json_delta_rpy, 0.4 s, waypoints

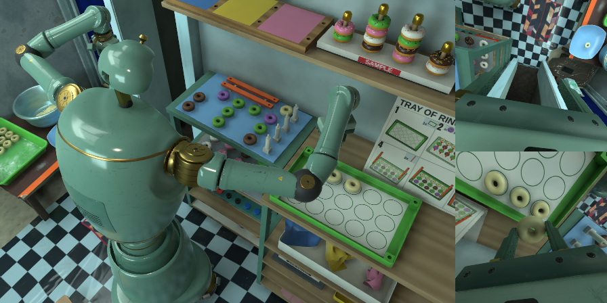R 496 -505 141, 0 1 -100, -67 74 1, 51. L 407 420 169, 0 0 -100, 1 100 0, 110. Base. Camera -355 -700 1105, 51 38 -77, 56 -83 -3

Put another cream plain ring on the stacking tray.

{"right": {"position": {"x": -17.1, "y": -146.9, "z": -11.8}, "rotation": {"roll": -0.5, "pitch": -0.1, "yaw": 0.5}, "grip": 0.43}, "left": {"position": {"x": 0.0, "y": 0.1, "z": 0.0}}, "base": {"forward": 0.2, "left": 0.2, "turn_left": 0.0}}
